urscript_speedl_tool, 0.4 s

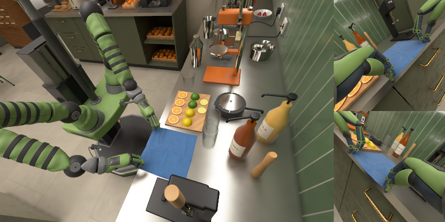R -234 695 262, 33 94 11, 93 -34 15, 0, tips 15 36 146, 24 49 145, 6 50 144. L -165 695 466, 20 94 -28, -65 34 68, 0, tips 15 -34 146, 24 -46 145, 6 -50 144. Camera 707, -11 77 63, 99 14 0

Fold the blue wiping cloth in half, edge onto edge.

speedl(in_tool([-0.005, 0.027, -0.033, 0.00, 0.00, 0.00]), a=5) # right
rq_move(255) # right
set_thumb([-0.001, 0.016, -0.001]) # right
set_index([-0.004, -0.011, -0.007]) # right
set_middle([0.000, -0.003, -0.003]) # right
speedl(in_tool([-0.004, -0.026, -0.035, 0.00, 0.00, 0.00]), a=5) # left
rq_move(255) # left
set_thumb([0.001, -0.018, -0.001]) # left
set_index([-0.005, 0.011, -0.005]) # left
set_middle([0.000, 0.005, -0.004]) # left
